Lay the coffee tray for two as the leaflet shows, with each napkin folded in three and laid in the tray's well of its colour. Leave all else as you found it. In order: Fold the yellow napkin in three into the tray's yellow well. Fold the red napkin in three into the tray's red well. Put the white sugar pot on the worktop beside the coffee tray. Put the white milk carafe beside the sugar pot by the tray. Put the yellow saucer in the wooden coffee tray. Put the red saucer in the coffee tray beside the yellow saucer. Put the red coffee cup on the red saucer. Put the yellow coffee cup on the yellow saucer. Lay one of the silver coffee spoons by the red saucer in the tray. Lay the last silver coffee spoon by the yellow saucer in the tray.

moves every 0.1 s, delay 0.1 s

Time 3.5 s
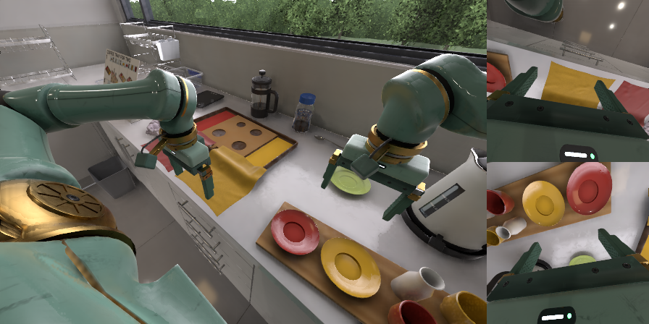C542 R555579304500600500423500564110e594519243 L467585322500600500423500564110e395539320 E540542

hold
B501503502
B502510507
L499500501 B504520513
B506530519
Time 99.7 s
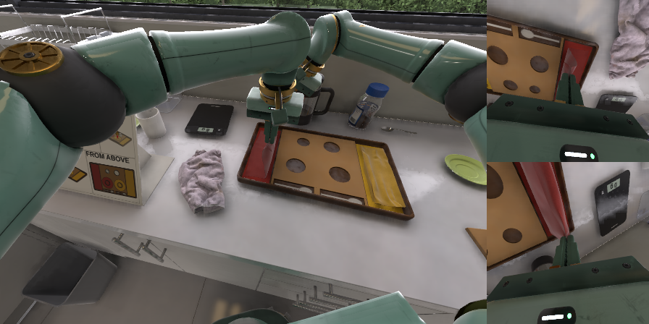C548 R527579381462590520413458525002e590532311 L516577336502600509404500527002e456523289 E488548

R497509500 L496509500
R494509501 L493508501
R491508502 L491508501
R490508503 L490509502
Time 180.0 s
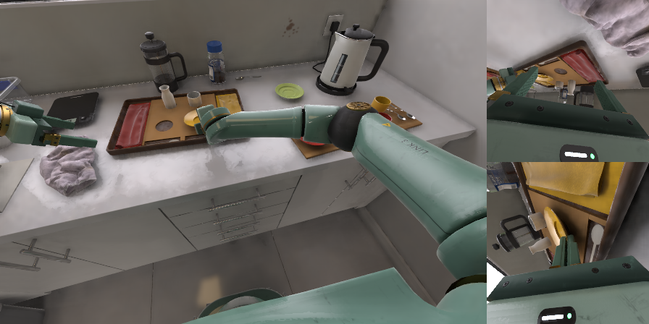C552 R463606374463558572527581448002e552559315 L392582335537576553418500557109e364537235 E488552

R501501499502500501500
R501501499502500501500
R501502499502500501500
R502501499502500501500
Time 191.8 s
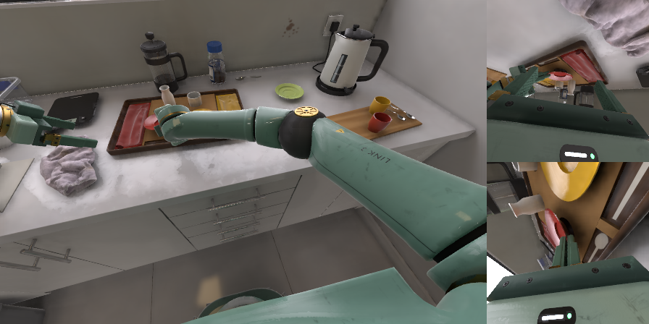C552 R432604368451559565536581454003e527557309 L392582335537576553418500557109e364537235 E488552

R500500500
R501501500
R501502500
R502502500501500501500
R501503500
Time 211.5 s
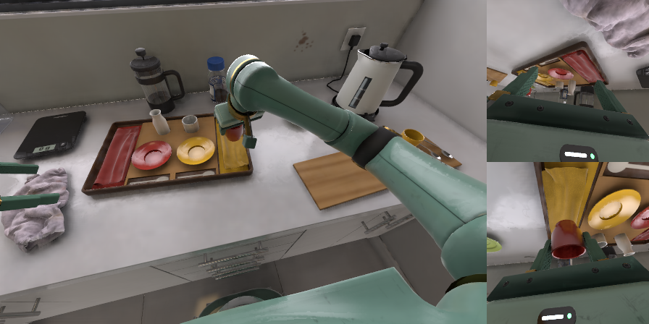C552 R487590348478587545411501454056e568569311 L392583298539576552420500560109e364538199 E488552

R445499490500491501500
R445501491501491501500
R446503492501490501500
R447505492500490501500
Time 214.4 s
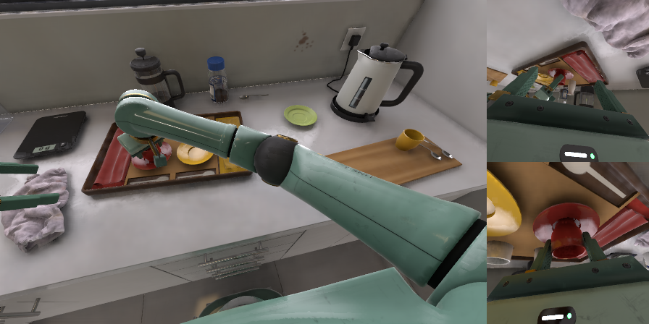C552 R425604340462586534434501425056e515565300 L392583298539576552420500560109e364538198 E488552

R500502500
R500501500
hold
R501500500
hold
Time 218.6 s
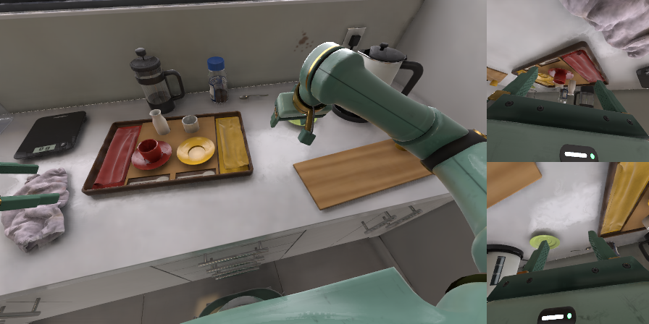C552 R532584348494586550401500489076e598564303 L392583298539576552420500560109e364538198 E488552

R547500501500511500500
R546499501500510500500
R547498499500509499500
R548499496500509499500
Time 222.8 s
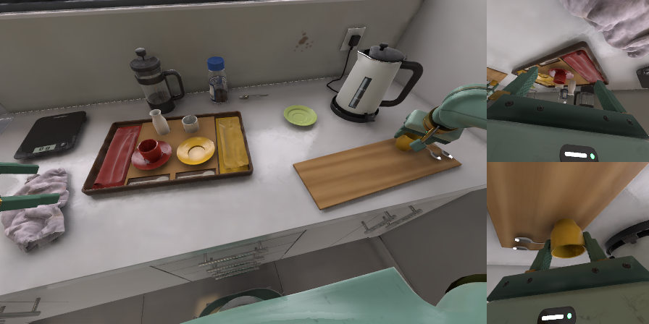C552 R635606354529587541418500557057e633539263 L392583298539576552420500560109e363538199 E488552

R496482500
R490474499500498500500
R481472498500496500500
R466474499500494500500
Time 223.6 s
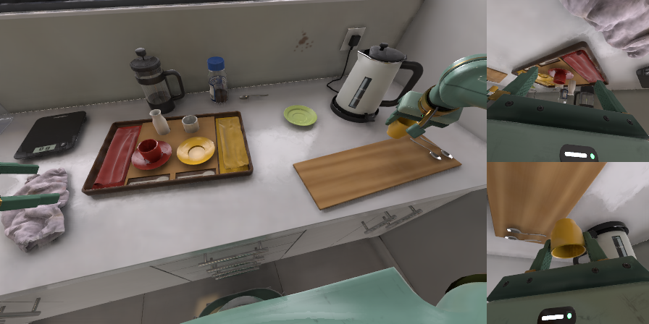C552 R615591354524586544412500547057e633538264 L392583298539576552420500560109e364538199 E488552

R451498500500490500500
R450498501500489500500
R450498502500489501500e488520523
R449499502500490501500e485519525
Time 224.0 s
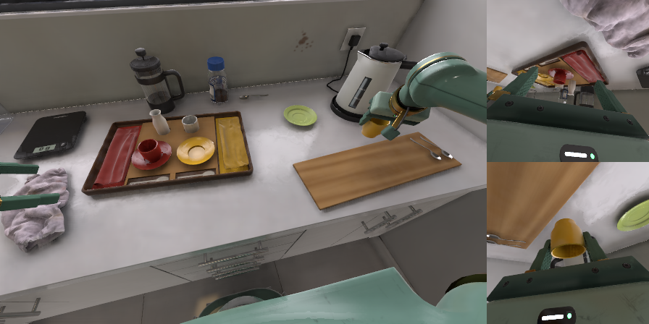C552 R594590354517586547406501533057e630547271 L392583298539576551420500560109e363538199 E488552

R448499501500490500500
R450499501500490500500
R451500500500489500500
R450499500500489501500
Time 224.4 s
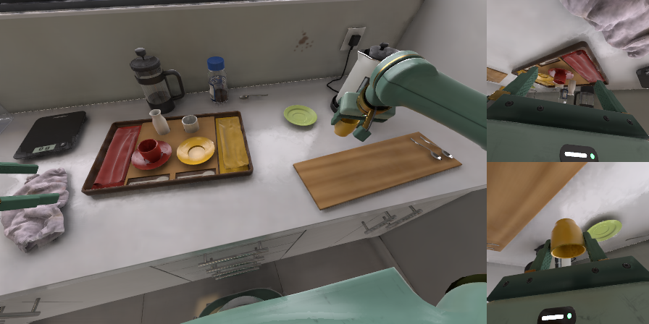C552 R572590355510587549402501518057e622555282 L392583298539576552420500560109e364538199 E488552

R449499499500488501500
R449499499500488500500
R450500500500488500500
R449500500501487500500
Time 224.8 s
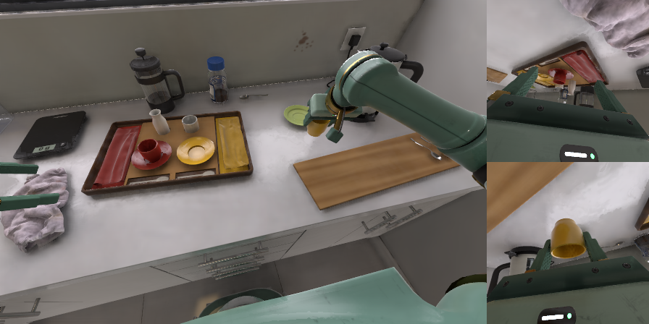C552 R550589355501587550400500501057e611561293 L392583298539576551420500560109e363538198 E488552

R449500499501487501500
R450500499500488501500
R451500499500488500500
R451501499500487500500
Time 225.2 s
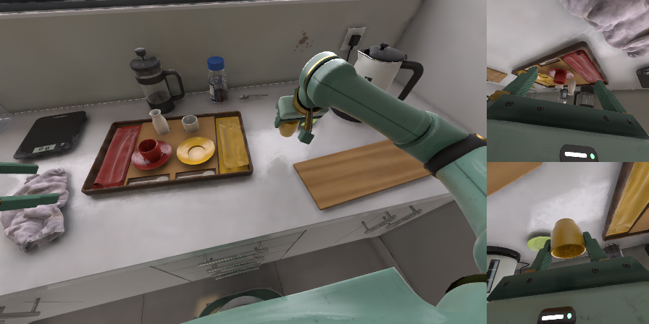C552 R529590355492587549401500483057e597565302 L392583298539576551420500560109e364538198 E488552

R450501498500487501500e463510513
R450501497500487501500
R451501496501488500500
R451500495501489500500
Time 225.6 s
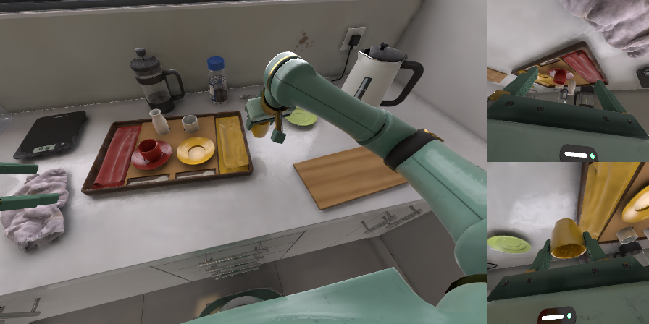C552 R507590354483587546406500465057e582568309 L392582298539576551420500560109e364538198 E488552

R451501494500490501500
R450502493500491501500
R450504492500492501500
R450506492501492501500
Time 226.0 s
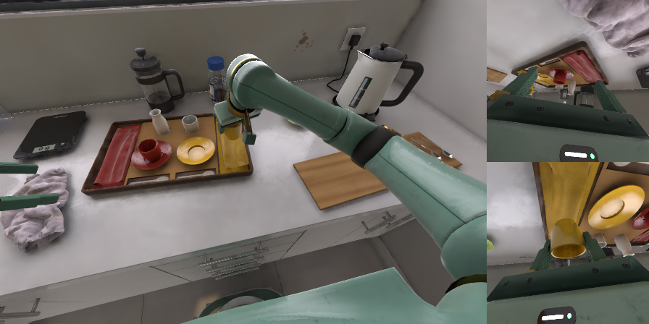C552 R486591351476587543413500451057e565569312 L392582298539576551420500560109e364538198 E488552

R452509493501491501500
R458514494500492501500
R465517495500494501500
R475518496501496500500
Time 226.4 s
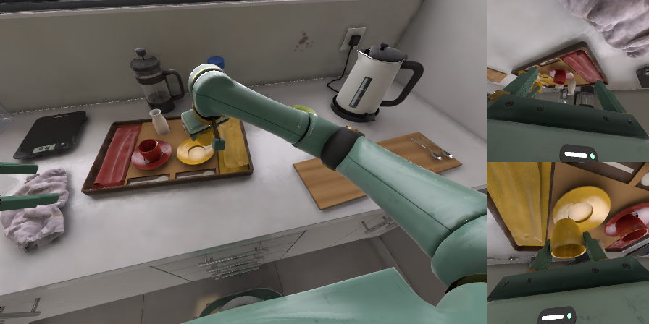C552 R465596349471587540419500441057e549570311 L392582298539576551420500560109e364538198 E488552

R484515497501498500500
R493509498500499501500
hold
hold
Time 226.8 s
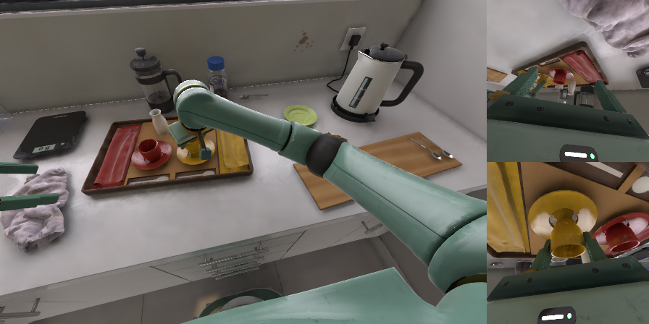C552 R457602347469586539422501437057e543572309 L392583298539576551420500560109e364538198 E488552

hold
R501500499
R502501499
R503502498
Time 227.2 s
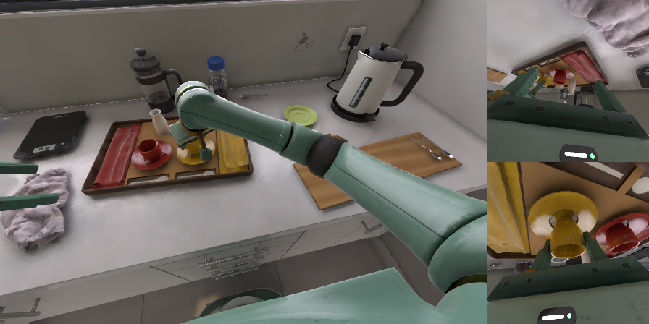C552 R458602347469586539422500437057e543572309 L392582298539576552420500560109e364538198 E488552

R503502497
R502502497
R501502498
R500503499
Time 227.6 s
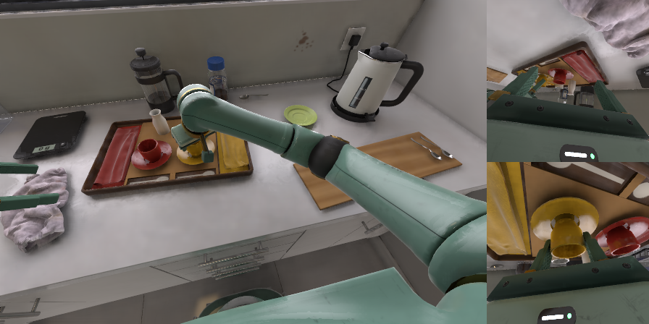C552 R458603346469586539422500437057e544573309 L392582298539576552420500560109e364538198 E488552

R500504500
R500503499
R500502499
hold
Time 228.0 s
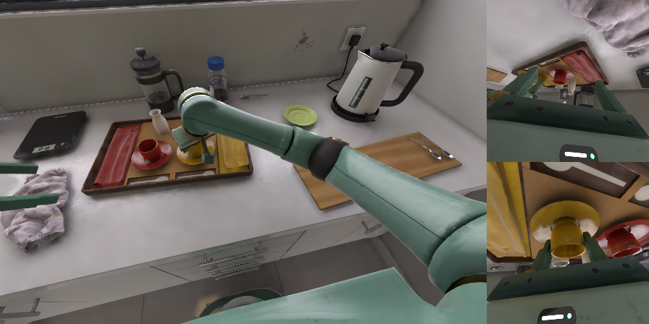C552 R458605346469586539422500437057e544574308 L392582298539576552420500560109e364538198 E488552

hold
hold
R500500499500500500514
R500500499500500500504
hold
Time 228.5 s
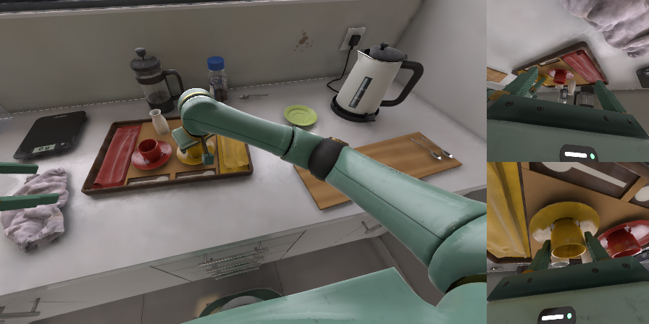C552 R458605346469586539422500437070e544574308 L392582298539576552420500560109e364538198 E488552

R501499500
R501499500500500500512
hold
hold
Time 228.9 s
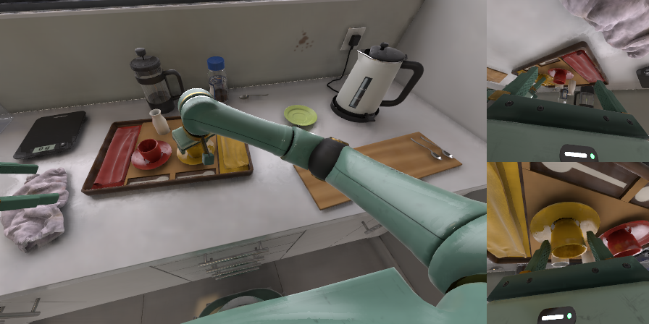C552 R458605346469586539422500437073e544574308 L392582298539576552420500560109e364538198 E488552

hold
R500499500
R500498500
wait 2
R500499499
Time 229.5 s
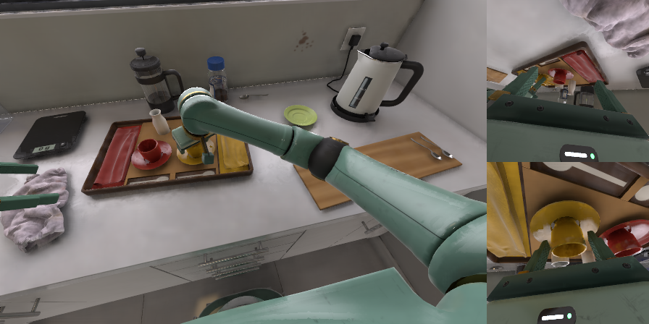C552 R458605346469586539422500437073e544574308 L392582298539576552420500560109e364538198 E488552

hold
R500499500
R501494499
R502484497
R504474495500500500504
R506467493
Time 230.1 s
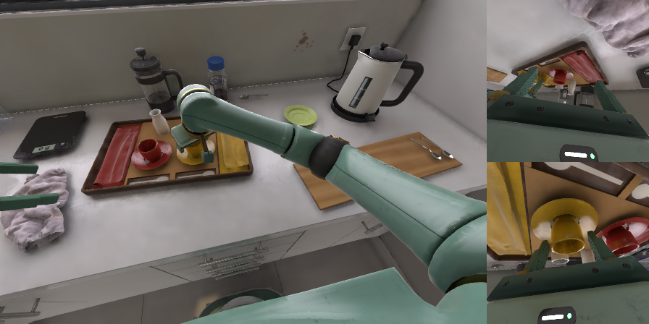C552 R459602346469586539422500437073e544573309 L392582298539576551420500560109e364538198 E488552

R513468492499501499493
R524474493498502498500
R536481495496503497495
R548485497495503497500
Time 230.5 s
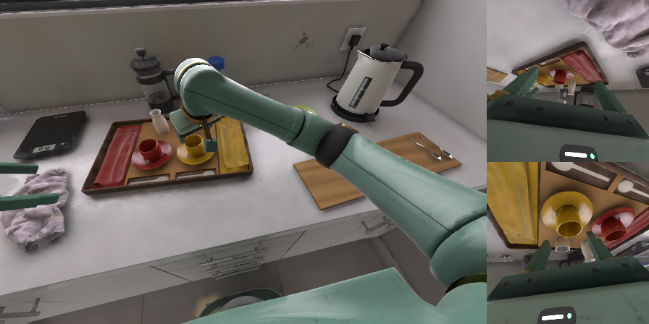C552 R464589343470587539421500438069e548567312 L392583298539576552420500560109e364538198 E488552

R555488499496503497496e543491504
R556491500496504496500e544492501
R554496501496504496496
R552498502496503497500
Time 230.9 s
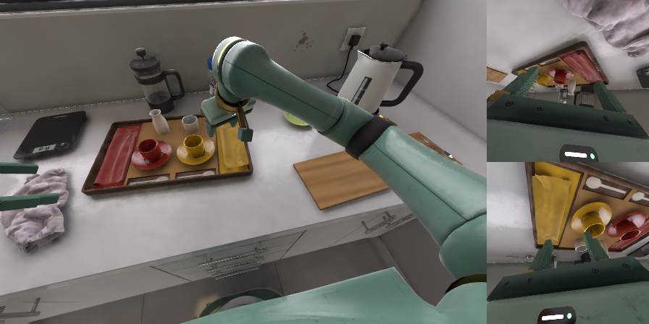C552 R486584342475590535418500442060e565564314 L392583298539576552420500560109e363538198 E488552

R552499503497503498497
R552500503497503498500e542497488
R551500503497504498497e539498486
R549500503497504498500
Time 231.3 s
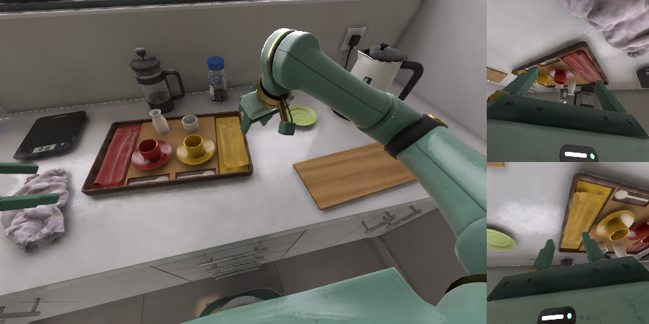C552 R508583343479592533416500446053e584562310 L392583298539576552420500560109e363538198 E488552

R549500503497503498496
R551500504497503498500
R551501504498503499497e535497478
R550501504498503499500e532498476
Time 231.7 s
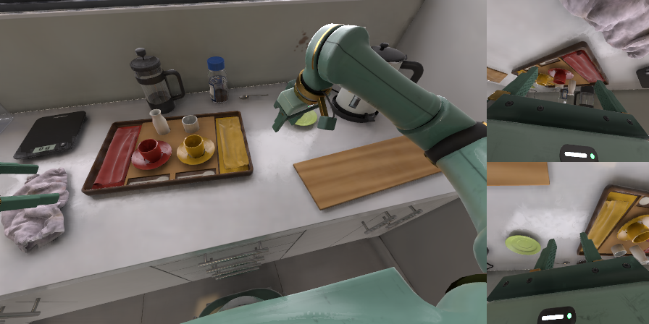C552 R529583345483594530413500450046e600560303 L392583298539576552420500560109e364538198 E488552

R549502503497504498497e529495476
R549502504498504498500e527493477
R549502504498503498496e525492477
R549500504497503498500e523490477
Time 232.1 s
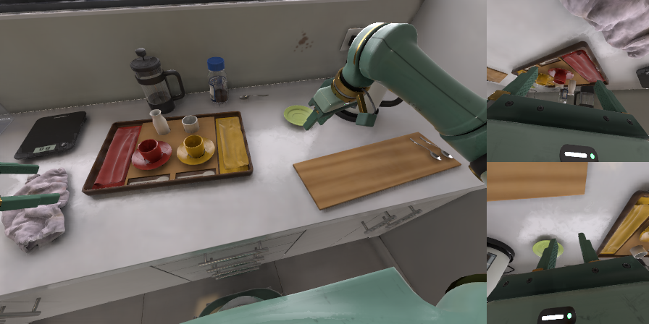C552 R550584347486595528411500454040e613558293 L392583298539576552420500560109e363538199 E488552

R549498503498503499500e521488477
R549498501498503499500
R550499500498503499496
R551502500498502499500
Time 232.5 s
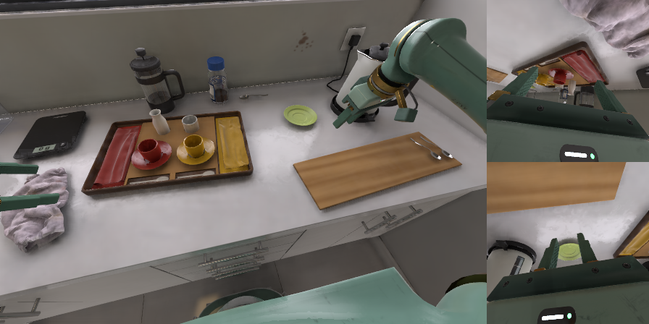C552 R571584348488596525409500458036e623553282 L392583298539576552420500560109e364538198 E488552

R552503499498502499500
R552503498498502498500
R552504497498502498496
R551506496
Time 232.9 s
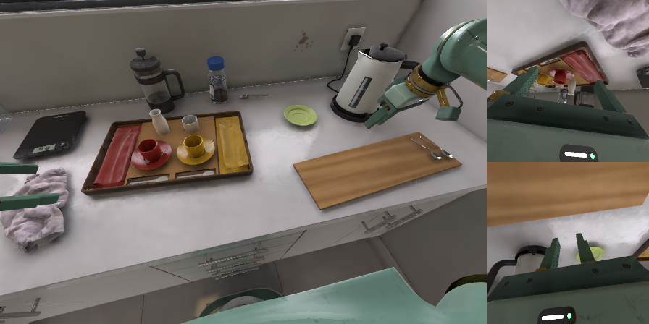C552 R593585348490597523408500461032e629546272 L392582298539576552420500560109e363538198 E488552

R550507496499502499500
R550507497498502499500
R549507498498502499497
R548508498498502499500
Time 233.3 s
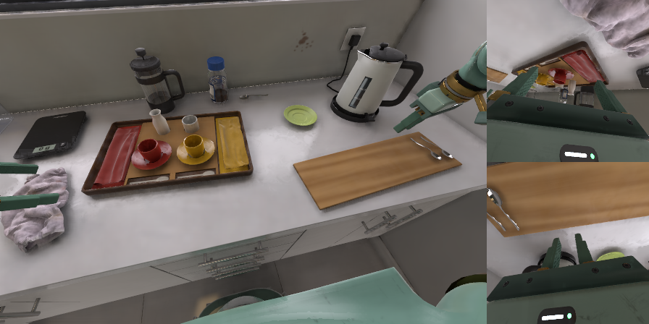C552 R615588346492598520407500463028e633539265 L392582298539576552420500560109e363538199 E488552

R548509499
R546511501498502499500
R544512503498502498497
R543514504499501498507
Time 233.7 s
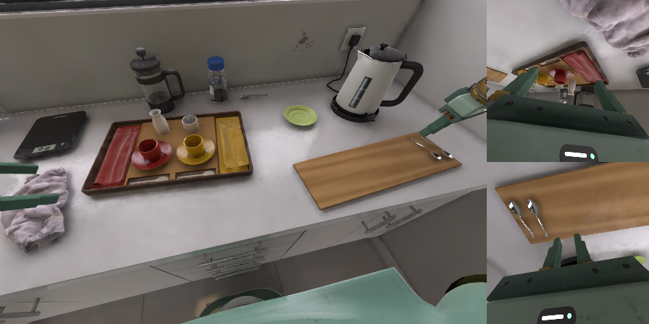C552 R635592346493598518406499465025e633539265 L392582298539576552420500560109e363538199 E488552

R541517505499501498500
R538523506
R530525506499500499500
R522520505
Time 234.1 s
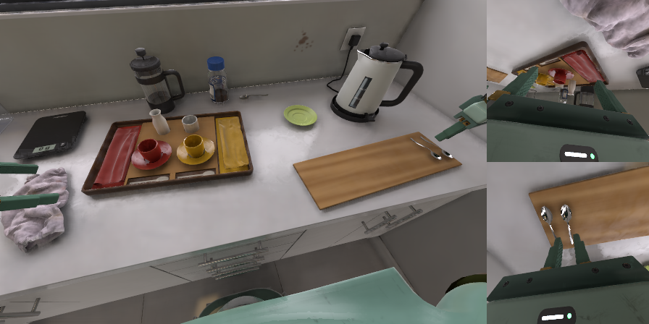C552 R653599348494598516406500466022e629548273 L392582298539576552420500560109e363538198 E488552

R512512504
R504505502
hold
hold
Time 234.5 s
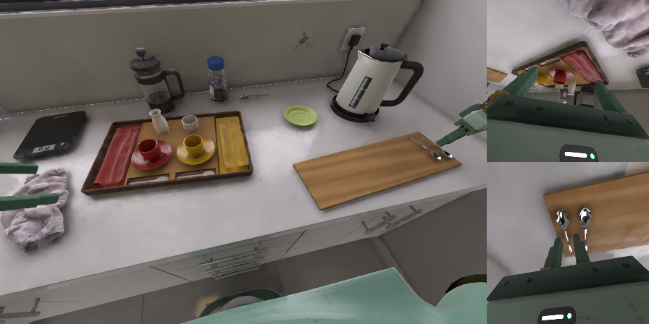C552 R659605349494599516406500466022e624552280 L392582298539576552420500560109e364538198 E488552

hold
hold
hold
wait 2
R499501500499501500503
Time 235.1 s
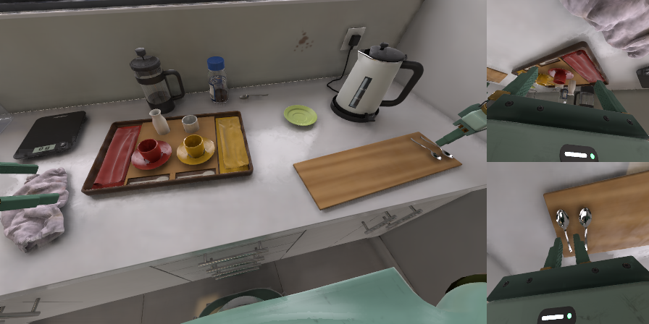C552 R659605349495599516406500466022e625552280 L392582298539576552420500560109e363538198 E488552

R500503500499501500497
R500506500500501500500
R500508500501502500492
R501508500
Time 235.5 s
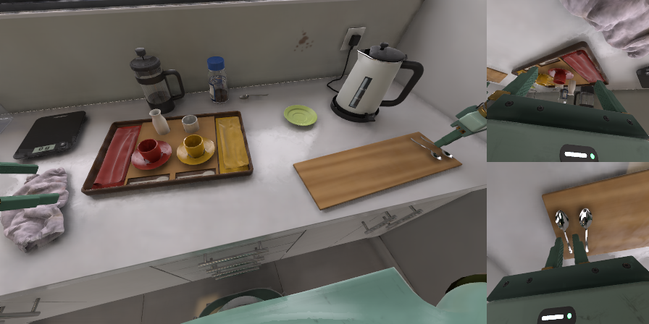C552 R659607350495599515405500468017e624552280 L392582298539576551420500560109e364538198 E488552

R501508501500502500500
R501507501
R501505500
hold
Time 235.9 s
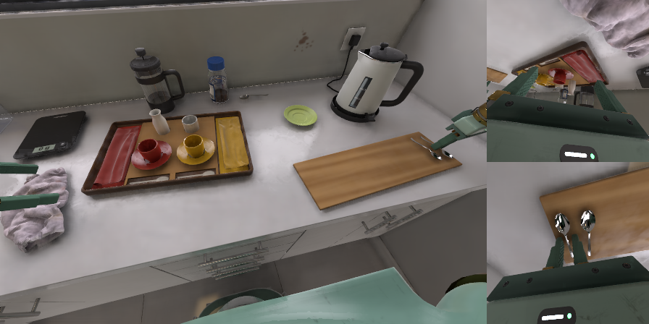C552 R660611350495599515405500470017e623554281 L392582298539576551420500560109e364538198 E488552

R500500500500500500503
hold
R499500500500500500496
hold
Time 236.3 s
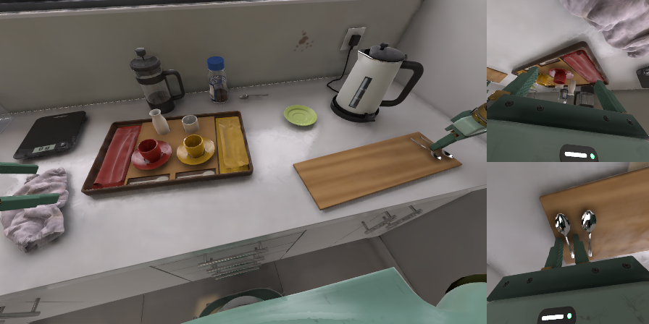C552 R660611350495599515405500470019e623554281 L392582298539576552420500560109e364538198 E488552

hold
hold
R501499500500500500495
R501500500500500500492
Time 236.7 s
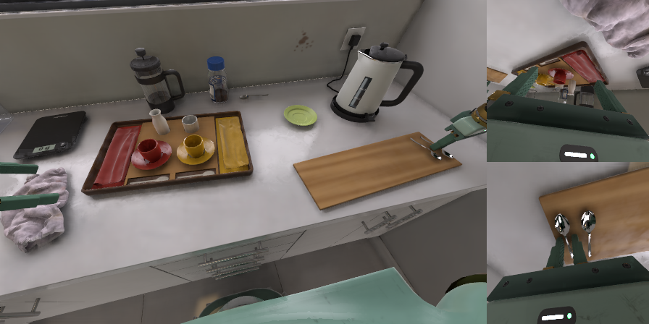C552 R659611350495599515405500470011e623554281 L392582298539576552420500560109e363538198 E488552

hold
hold
R501499499500500500494
hold
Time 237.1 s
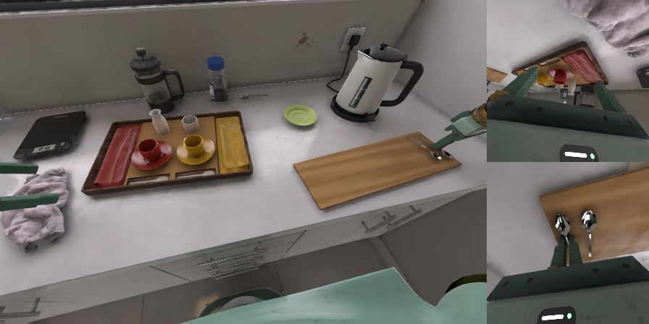C552 R660611350495599515405500470004e623554282 L392582298539576552420500560109e363538198 E488552

R500500500
hold
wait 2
R500498499
R499495499
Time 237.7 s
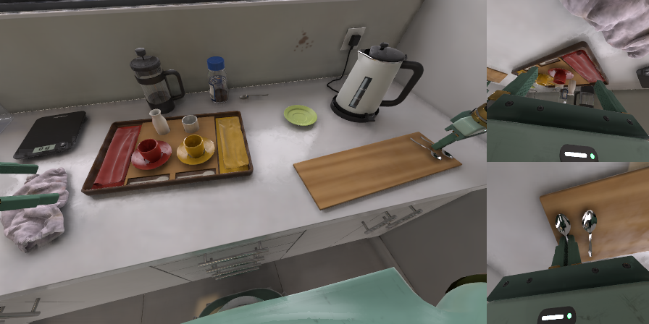C552 R660611350495599515405500470004e623554282 L392582298539576552420500560109e363538198 E488552

R499492499
R498491499
R498490499
R498490499
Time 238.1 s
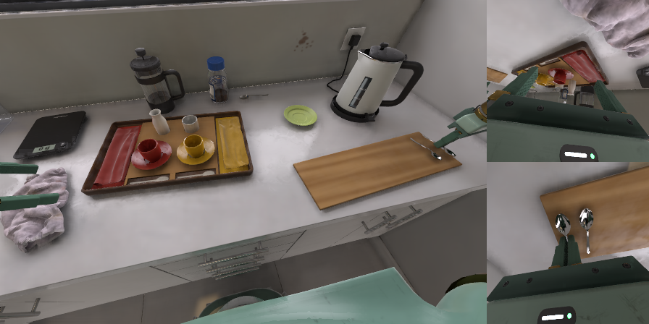C552 R659608350495599515405500470004e624553280 L392582298539576552420500560109e363538198 E488552

R498491499
R499494500
R500497500
hold
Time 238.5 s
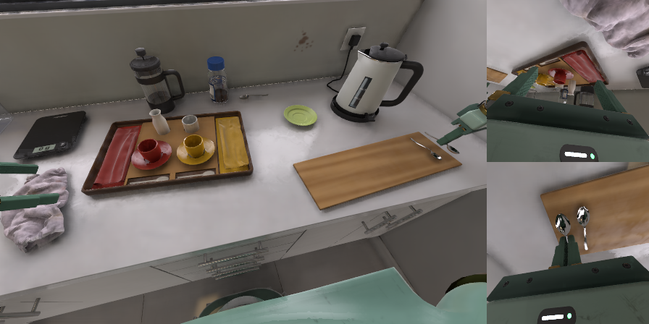C552 R659605350495599515405500470004e625552279 L392582298539576552420500560109e364538198 E488552

hold
R493493499500498500500
R485486498500496500500
R476478499500494500500
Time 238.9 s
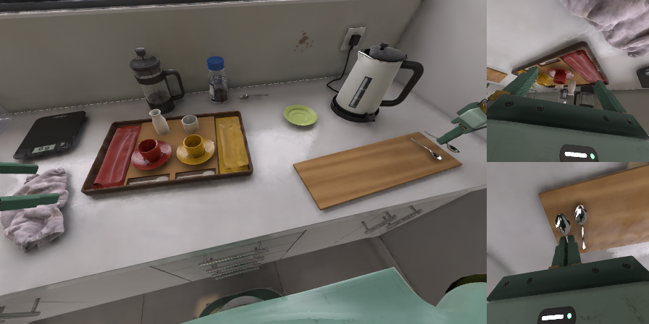C552 R657604350495599515405500468004e625552278 L392582298539576551420500560109e363538198 E488552

R468473500500492500500
R461477500500490501500
R456485499500490501500
R452491498500491501500
